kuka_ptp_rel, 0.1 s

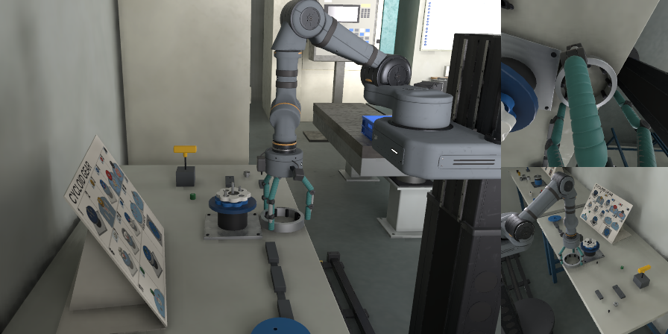R joints 74 -89 54 125 26 0 19, 383 -77 11, 0 0 -100, -50 -86 0, 128. Torso joints 824. Base. Camera 559 1097 532, -7 -95 -30, -100 7 2

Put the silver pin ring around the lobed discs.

PTP_REL {A1 0.05, A2 -0.03, A3 0.00, A4 0.05, A5 0.02, A6 -0.04, A7 0.02}
GRIP(115.0)
